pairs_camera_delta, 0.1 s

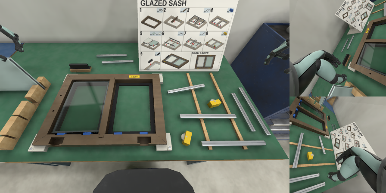R 396 -91 345, -1 56 83, -73 -57 38, 25, tips 13 13 104, 13 65 106, 5 37 62. L -393 -128 339, 0 56 83, -40 76 -51, 34, tips 13 -17 104, 18 -63 106, 3 -63 105. Base. Camera 432, 1 -56 -83

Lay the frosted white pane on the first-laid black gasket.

R: position x=+0 y=+0 z=+0 grip=+1 thumb thumb_x=+0 thumb_y=+0 thumb_z=+0 index index_x=+0 index_y=+1 index_z=+0 middle middle_x=+0 middle_y=+0 middle_z=+0 | L: position x=-54 y=-4 z=+6 rotation rx=+0.0 ry=-4.4 rz=-5.5 grip=-1 thumb thumb_x=+0 thumb_y=+1 thumb_z=+0 index index_x=+0 index_y=+1 index_z=-1 middle middle_x=+0 middle_y=+1 middle_z=+0 | base forward=+0 left=+0 turn_left=+0.0
